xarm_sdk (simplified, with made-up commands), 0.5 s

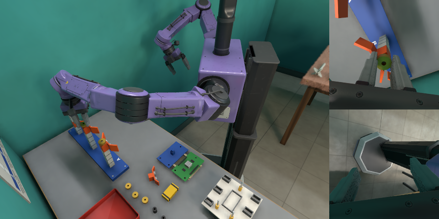R 253 -221 192, -49 -1 -87, -86 16 48, 94. L 602 297 187, 0 0 -100, 92 38 0, 27. Base. Camera 87 804 758, 21 -74 -64, -97 -22 -6
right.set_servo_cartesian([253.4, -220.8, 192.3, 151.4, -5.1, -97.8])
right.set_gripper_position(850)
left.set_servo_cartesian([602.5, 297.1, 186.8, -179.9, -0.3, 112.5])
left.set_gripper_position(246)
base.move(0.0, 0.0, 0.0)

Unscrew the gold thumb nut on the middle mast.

right.set_servo_cartesian([255.1, -221.9, 191.5, 151.3, -5.0, -97.8])
left.set_servo_cartesian([605.2, 293.5, 186.8, -180.1, -0.2, 186.8])
left.set_gripper_position(1)
base.move(0.1, 0.0, 0.0)
